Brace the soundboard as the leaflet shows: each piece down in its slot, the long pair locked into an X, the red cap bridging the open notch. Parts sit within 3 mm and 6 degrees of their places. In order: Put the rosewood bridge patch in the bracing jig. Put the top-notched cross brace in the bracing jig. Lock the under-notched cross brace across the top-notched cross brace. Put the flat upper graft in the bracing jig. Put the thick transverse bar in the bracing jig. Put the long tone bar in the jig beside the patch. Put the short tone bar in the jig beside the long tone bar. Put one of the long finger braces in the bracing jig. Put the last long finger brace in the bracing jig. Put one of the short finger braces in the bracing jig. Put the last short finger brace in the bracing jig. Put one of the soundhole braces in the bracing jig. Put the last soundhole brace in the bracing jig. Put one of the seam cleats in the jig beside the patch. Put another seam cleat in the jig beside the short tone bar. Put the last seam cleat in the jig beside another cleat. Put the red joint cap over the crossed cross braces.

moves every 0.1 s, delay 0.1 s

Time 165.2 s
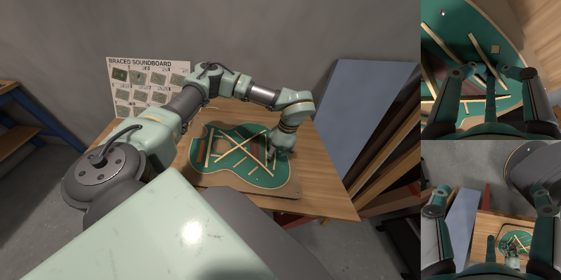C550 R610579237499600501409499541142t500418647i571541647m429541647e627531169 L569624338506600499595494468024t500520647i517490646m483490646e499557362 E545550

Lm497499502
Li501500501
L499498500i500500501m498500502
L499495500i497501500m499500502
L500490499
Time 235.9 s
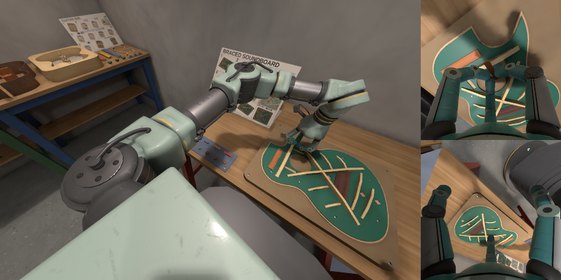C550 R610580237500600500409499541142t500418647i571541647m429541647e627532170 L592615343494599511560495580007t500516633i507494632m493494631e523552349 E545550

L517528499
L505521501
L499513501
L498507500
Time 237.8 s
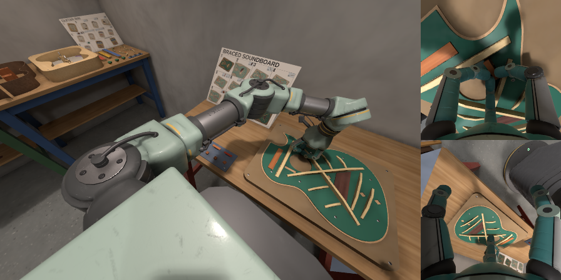C550 R610580237499600500409499541142t500418647i571541647m429541647e627532170 L599626343494599512560494580007t500516633i507494632m493494631e532560341 E545550

L499502500
L500501500
L501500499
L502499499500500499500
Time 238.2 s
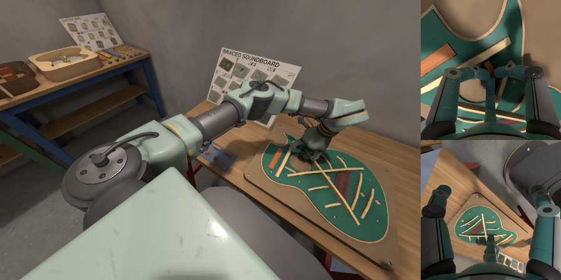C550 R610580237499600500409499541142t500418647i571541647m429541647e627532170 L599628343494599512560494580007t500516633i507494632m493494631e532561340 E545550

hold
L500499499499500498500
hold
L498499499499500498500
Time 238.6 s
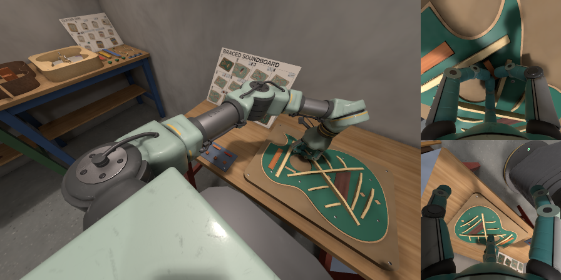C550 R610580237500600501409499541142t500418647i571541647m429541647e627532170 L600628343495599512560493580007t500515633i507494632m493494631e532561340 E545550

L498499499499500498500
hold
hold
hold
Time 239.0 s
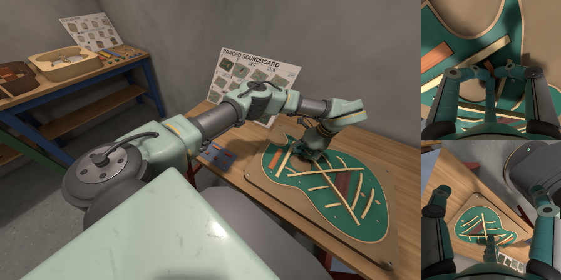C550 R610580237499600500409499541142t500418647i571541647m429541647e627532170 L600628342497599511560493580007t500516633i507494632m493494631e531561341 E545550

L499498499
L500498499t500497498i500501499m499501499
L500497499t500498498i503499500m496500500
Lt500499499i505498501m494498501
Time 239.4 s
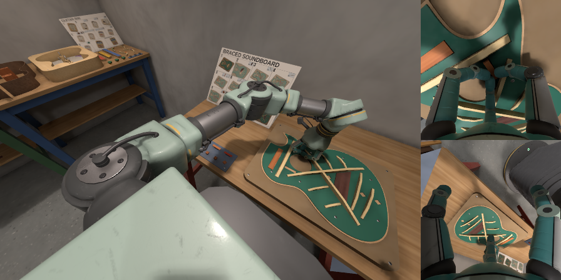C550 R610580237499600500409499541142t500418647i571541647m429541647e627532170 L600628342497599511560493580007t500515633i508494631m493494631e531561341 E545550

L499495500i505499501
L498494500i505499501
L498490501i502500500
L497485501499500500500
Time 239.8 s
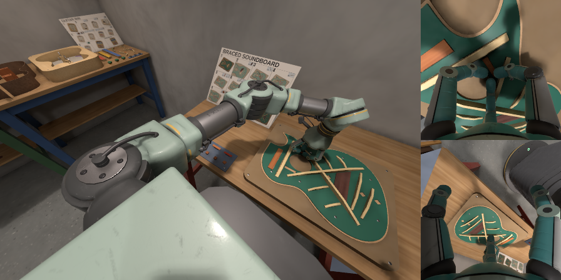C550 R610580237499600501409499541142t500418647i571541647m429541647e627532170 L600627342497599511560493580014t500515632i513493633m487492632e531561341 E545550

L496470501494500499500
L495458502489500497500
L496463501490499497500
L497477501
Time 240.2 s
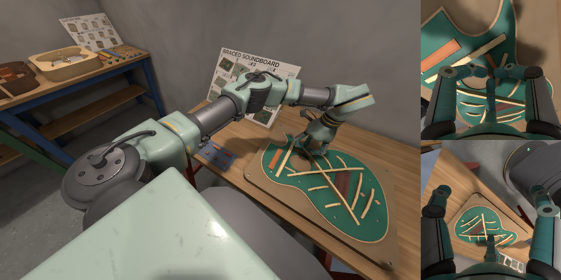C550 R610580237499600501409499541142t500418647i571541647m429541647e627532170 L600617343499600504560498580014t500515632i514493632m487492632e529556343 E545550

L498491500497500500500
hold
hold
L498499499
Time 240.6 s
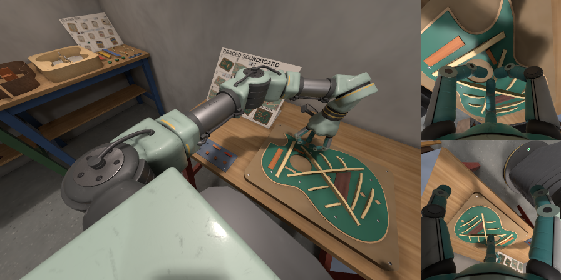C550 R610580237499600500409499541142t500418647i571541647m429541647e627532170 L600614343500600500559501581014t500515632i514493632m487492632e528554344 E545550

hold
L495499500t500505500i503498500m496498500
L483498501t500507500i506496500m494497500
L468498503
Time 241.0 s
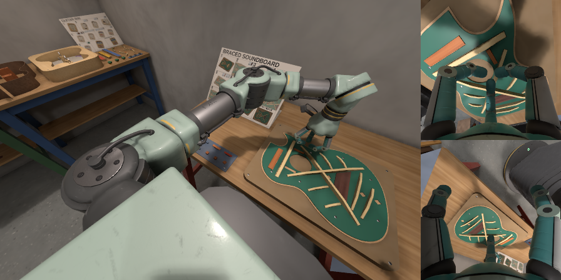C550 R610580237499600500409499541142t500418647i571541647m429541647e627532170 L599614343499600500559501580018t500517632i515492632m485491632e528554344 E545550

L447499506e454506534
L432501508e442509539
L423502508t500501500
L420501506500501500500
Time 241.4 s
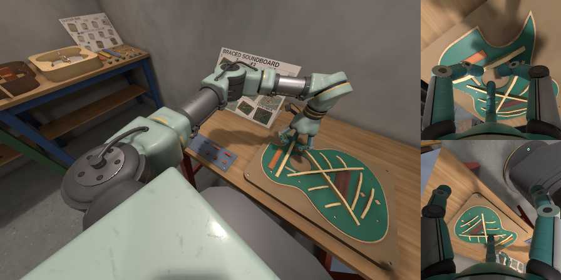C550 R610580237499600501409499541142t500418647i571541647m429541647e627532170 L582614345500600500559500580028t500521632i519489632m481489632e515555354 E545550

L418501505
L418500505
L418499507
L419498508
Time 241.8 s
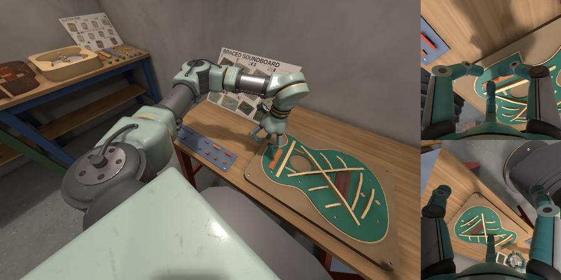C550 R610580237499600501409499541142t500418647i571541647m429541647e627532169 L556615347500600501560499580028t500522632i520489632m481489632e491557365 E545550

L419497509
L419497509499501501500
L419499508
L422502507
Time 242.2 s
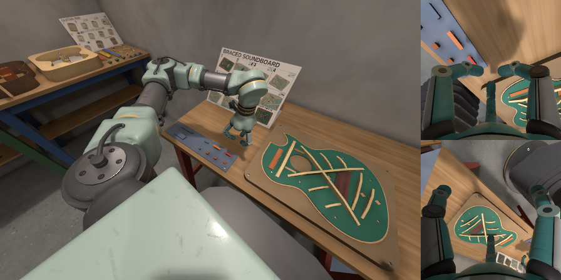C550 R610580237499600501409499541142t500418647i571541647m429541647e628532169 L529614350500600500560500580028t500522632i520489632m481489632e464556368 E545550

L437512505
L456520503
L476521501
L490516500
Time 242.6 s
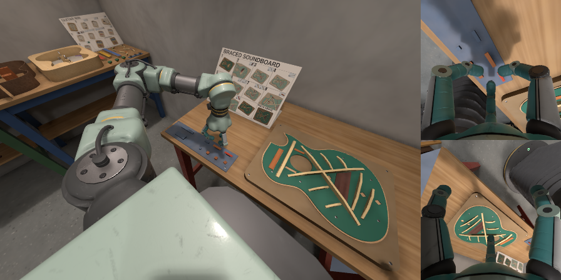C550 R610580237500600500409499541142t500418647i571541647m429541647e628532170 L510619352500600500561500579028t500522632i520489632m481489632e441557364 E545550

L497510499
L499505499
L499502498
hold
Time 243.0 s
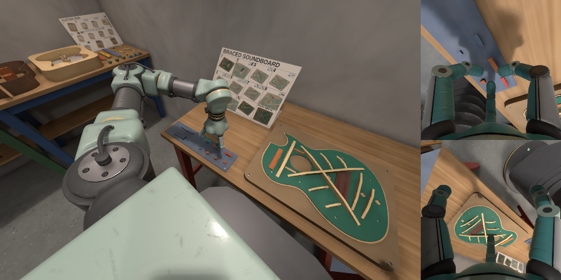C550 R610580237499600500409499541142t500418647i571541647m429541647e628532170 L508622351499600500561501579028t500522632i520489632m481489632e438559363 E545550

hold
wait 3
L500499499
L501499499
hold
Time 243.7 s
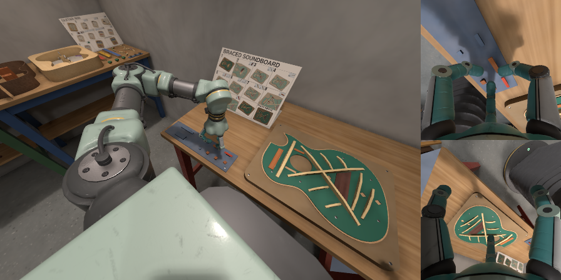C550 R610580237500600500409499541142t500418647i571541647m429541647e628532170 L508623351499600500561501579028t500522632i520489632m481489632e439559363 E545550

hold
hold
L500507499
L501515500
L501519500
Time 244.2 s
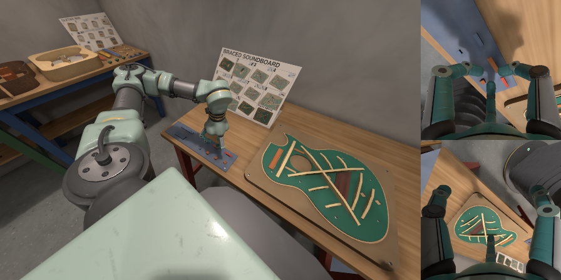C550 R610580237500600500409499541142t500418647i571541647m429541647e628532170 L509623351499600500561501579028t500522632i520489632m481489632e439559363 E545550

L501517500
L500512499
L500507499
L500504499
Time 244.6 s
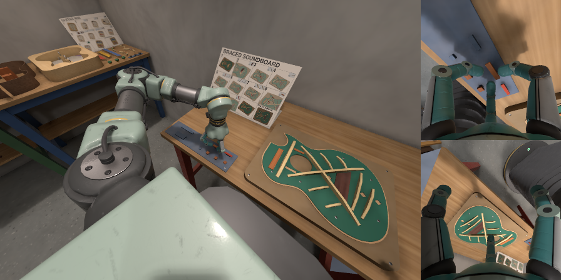C550 R610580237500600500409499541142t500418647i571541647m429541647e628532170 L509629351499600499561501579028t500522632i520489632m481489632e440562363 E545550

hold
L500501499
hold
hold
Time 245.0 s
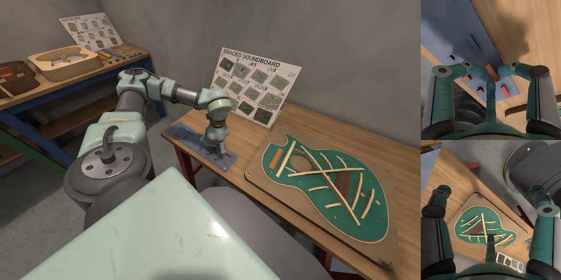C550 R610580237500600500409499541142t500418647i571541647m429541647e628532170 L509631351499600500561501579028t500522632i520489632m481489632e440563363 E545550

hold
L499499500t500496500i497502500m503502500
Lt500495500i496502500m504502500
Li496502500m504502500
Lt500496500i496502500m504502500
